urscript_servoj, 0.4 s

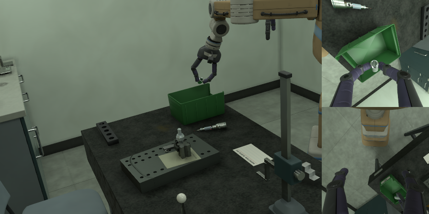R joints 125 -11 -89 90 -83 34 104, 284 14 309, 0 0 -100, 0 100 0, 126, tips 0 -74 146, 0 74 147. L joints 94 17 -98 77 -73 -16 -10, 543 175 160, 40 1 -92, 86 35 37, 14, tips 0 14 146, 0 -17 146. Torso joints 586. Camera 30 1615 698, 41 -83 -39, -91 -39 -13
servoj([2.1801, -0.1990, -1.5569, 1.5711, -1.4535, 0.5878, 1.8088]) # right
rq_move(0) # right
set_thumb([0.000, -0.074, 0.146]) # right
set_index([0.000, 0.074, 0.147]) # right
servoj([1.6423, 0.2909, -1.7056, 1.3381, -1.2714, -0.2739, -0.1829]) # left
rq_move(226) # left
set_thumb([0.000, 0.014, 0.146]) # left
set_index([0.000, -0.017, 0.146]) # left
set_torso([0.586])

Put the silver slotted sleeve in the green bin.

servoj([2.2034, -0.1979, -1.5483, 1.5561, -1.4650, 0.6114, 1.7937]) # right
servoj([1.6419, 0.2336, -1.7502, 1.2713, -1.2327, -0.2267, -0.1144]) # left
rq_move(254) # left
set_thumb([0.000, 0.004, 0.142]) # left
set_index([0.000, -0.003, 0.141]) # left
set_torso([0.577])
